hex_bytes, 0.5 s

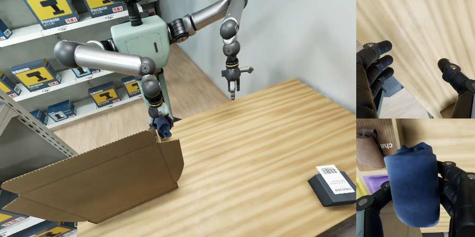R -151 611 502, 1 100 -5, 94 0 35, 35, tips 0 -27 145, 23 27 147, 0 26 146, -23 26 147. L 233 589 679, 12 97 -21, -28 -17 -94, 68, tips 0 44 145, 23 -42 147, 0 -42 147, -23 -42 147. Base. Camera 805, -9 74 66, 99 12 0

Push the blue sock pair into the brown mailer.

800800800800800800BB18008008008008008008008008008008008008008008008008008007408008008008008008008008008008008008008007917FE
